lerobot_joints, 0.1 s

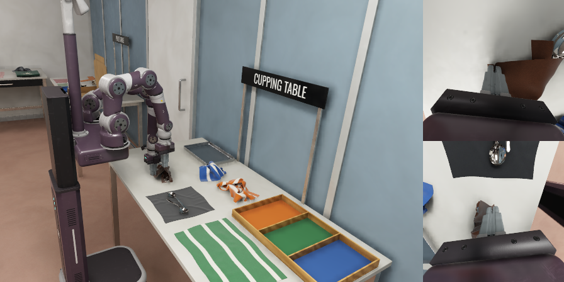R joints -12 1 70 92 -1 18 -86, 334 -131 135, 0 0 -100, -99 -16 0, 2. L joints -31 55 25 101 6 -2 -60, 333 27 13, 0 1 -100, 100 9 0, 4. Torso joints 804. Base. Camera -324 -1560 885, 52 78 -36, 84 -53 6
{"right_j1.pos": -12.3, "right_j2.pos": 0.7, "right_j3.pos": 69.8, "right_j4.pos": 91.7, "right_j5.pos": -0.8, "right_j6.pos": 17.8, "right_j7.pos": -86.3, "right_grip.pos": 2, "left_j1.pos": -30.8, "left_j2.pos": 55.5, "left_j3.pos": 25.2, "left_j4.pos": 101.4, "left_j5.pos": 6.3, "left_j6.pos": -1.8, "left_j7.pos": -60.2, "left_grip.pos": 4, "t1.pos": 804.2, "forward.pos": 0.0, "left.pos": 0.0, "turn_left.pos": 0.0}

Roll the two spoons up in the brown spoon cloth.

{"right_j1.pos": -12.3, "right_j2.pos": 0.7, "right_j3.pos": 69.8, "right_j4.pos": 91.7, "right_j5.pos": -0.8, "right_j6.pos": 17.8, "right_j7.pos": -86.3, "right_grip.pos": 0, "left_j1.pos": -30.9, "left_j2.pos": 55.7, "left_j3.pos": 25.1, "left_j4.pos": 101.3, "left_j5.pos": 6.5, "left_j6.pos": -1.7, "left_j7.pos": -60.3, "left_grip.pos": 0, "t1.pos": 804.1, "forward.pos": 0.0, "left.pos": 0.0, "turn_left.pos": 0.0}
